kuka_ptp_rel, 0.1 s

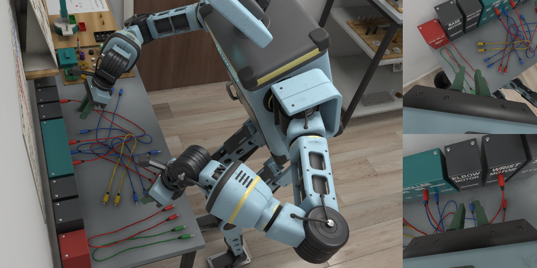R joints 84 33 -62 110 38 -91 60, 570 -145 94, 51 1 -86, 3 -100 0, 23. L joints 100 75 -68 127 84 -67 10, 470 278 182, 36 -33 -87, -67 -74 0, 23. Torso joints 387. Base. Camera 668 898 1110, -32 -62 -72, -94 33 13

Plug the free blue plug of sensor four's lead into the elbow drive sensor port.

R: PTP_REL {A1 -0.86, A2 -0.18, A3 -0.51, A4 -0.65, A5 -1.00, A6 1.09, A7 -0.09}
L: PTP_REL {A1 -0.03, A2 0.05, A3 0.00, A4 -0.05, A5 0.05, A6 0.05, A7 -0.09}
